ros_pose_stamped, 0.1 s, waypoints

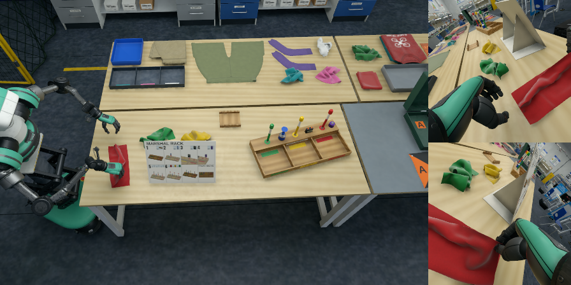R 567 -158 80, 0 0 -100, 100 9 1, 0, tips 14 45 123, 21 52 126, 3 46 125, -12 47 122, -28 49 110. L 505 132 113, 0 -28 -96, -100 1 0, 36, tips 15 -21 124, 21 -72 125, 4 -73 125, -12 -73 122, -28 -75 109. Base. Camera 1069 -1027 1725, 5 53 -84, 100 -9 0
right_pose: {position: {x: 0.5672, y: -0.1577, z: 0.0798}, orientation: {x: 0.675, y: 0.738, z: 0.003, w: 0.001}}
right_gripper: {position: 0.0000}
right_thumb: {thumb_x: 0.0141, thumb_y: 0.0450, thumb_z: 0.1229}
right_index: {index_x: 0.0213, index_y: 0.0516, index_z: 0.1261}
right_middle: {middle_x: 0.0030, middle_y: 0.0459, middle_z: 0.1251}
right_ring: {ring_x: -0.0123, ring_y: 0.0474, ring_z: 0.1219}
right_little: {little_x: -0.0275, little_y: 0.0491, little_z: 0.1096}
left_pose: {position: {x: 0.5049, y: 0.1318, z: 0.1131}, orientation: {x: 0.698, y: -0.702, z: 0.100, w: 0.101}}
left_gripper: {position: 0.0362}
left_thumb: {thumb_x: 0.0151, thumb_y: -0.0212, thumb_z: 0.1242}
left_index: {index_x: 0.0210, index_y: -0.0723, index_z: 0.1250}
left_middle: {middle_x: 0.0041, middle_y: -0.0726, middle_z: 0.1250}
left_ring: {ring_x: -0.0123, ring_y: -0.0727, ring_z: 0.1216}
left_little: {little_x: -0.0278, little_y: -0.0751, little_z: 0.1093}
base: {forward: 0.0000, left: 0.0000, turn_left: 0.000}

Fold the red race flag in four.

right_pose: {position: {x: 0.5604, y: -0.1380, z: 0.1187}, orientation: {x: 0.656, y: 0.754, z: -0.001, w: 0.004}}
right_thumb: {thumb_x: 0.0200, thumb_y: 0.0773, thumb_z: 0.1041}
right_index: {index_x: 0.0188, index_y: 0.0278, index_z: 0.1144}
right_middle: {middle_x: 0.0049, middle_y: 0.0366, middle_z: 0.1190}
right_ring: {ring_x: -0.0123, ring_y: 0.0476, ring_z: 0.1219}
right_little: {little_x: -0.0274, little_y: 0.0491, little_z: 0.1096}
left_pose: {position: {x: 0.5035, y: 0.1513, z: 0.1314}, orientation: {x: 0.678, y: -0.700, z: 0.156, w: 0.160}}
left_thumb: {thumb_x: 0.0150, thumb_y: -0.0215, thumb_z: 0.1240}
left_ring: {ring_x: -0.0123, ring_y: -0.0725, ring_z: 0.1216}
left_little: {little_x: -0.0277, little_y: -0.0753, little_z: 0.1093}
base: {forward: 0.0001, left: 0.0003, turn_left: 0.000}
